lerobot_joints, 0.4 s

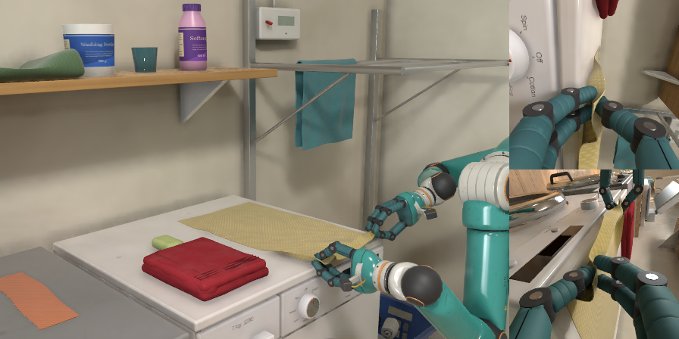R joints 101 11 -75 116 14 -58 62, 306 316 877, 25 90 -34, 9 33 94, 0, tips 0 -7 147, 12 8 148, -12 8 148. L joints 23 8 95 129 -88 88 -44, 298 532 867, 100 -3 -9, 9 1 100, 0, tips 0 6 147, 12 -5 147, -12 -5 148. Torso joints 332. Camera -362 1394 1317, 69 -69 -23, -71 -71 0
{"right_j1.pos": 101.3, "right_j2.pos": 11.1, "right_j3.pos": -74.6, "right_j4.pos": 116.3, "right_j5.pos": 13.9, "right_j6.pos": -57.7, "right_j7.pos": 61.9, "right_grip.pos": 0, "right_thumb_x.pos": 0.0, "right_thumb_y.pos": -7.4, "right_thumb_z.pos": 146.7, "right_index_x.pos": 11.5, "right_index_y.pos": 7.8, "right_index_z.pos": 147.9, "right_middle_x.pos": -11.5, "right_middle_y.pos": 7.6, "right_middle_z.pos": 147.9, "left_j1.pos": 23.2, "left_j2.pos": 7.9, "left_j3.pos": 95.4, "left_j4.pos": 128.7, "left_j5.pos": -87.8, "left_j6.pos": 88.2, "left_j7.pos": -44.1, "left_grip.pos": 0, "left_thumb_x.pos": 0.0, "left_thumb_y.pos": 5.7, "left_thumb_z.pos": 146.7, "left_index_x.pos": 11.5, "left_index_y.pos": -5.1, "left_index_z.pos": 147.0, "left_middle_x.pos": -11.5, "left_middle_y.pos": -5.0, "left_middle_z.pos": 148.4, "t1.pos": 332.3}

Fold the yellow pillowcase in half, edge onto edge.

{"right_j1.pos": 100.1, "right_j2.pos": 10.9, "right_j3.pos": -72.5, "right_j4.pos": 117.1, "right_j5.pos": 14.4, "right_j6.pos": -58.0, "right_j7.pos": 63.7, "right_grip.pos": 0, "right_thumb_x.pos": 0.0, "right_thumb_y.pos": 9.9, "right_thumb_z.pos": 138.1, "right_index_x.pos": 11.5, "right_index_y.pos": -5.7, "right_index_z.pos": 141.5, "right_middle_x.pos": -11.5, "right_middle_y.pos": -5.7, "right_middle_z.pos": 141.6, "left_j1.pos": 23.0, "left_j2.pos": 9.6, "left_j3.pos": 95.5, "left_j4.pos": 129.6, "left_j5.pos": -88.3, "left_j6.pos": 88.7, "left_j7.pos": -41.4, "left_grip.pos": 0, "left_thumb_x.pos": 0.0, "left_thumb_y.pos": -11.5, "left_thumb_z.pos": 138.0, "left_index_x.pos": 11.5, "left_index_y.pos": 6.3, "left_index_z.pos": 141.5, "left_middle_x.pos": -11.5, "left_middle_y.pos": 9.9, "left_middle_z.pos": 141.5, "t1.pos": 332.6}
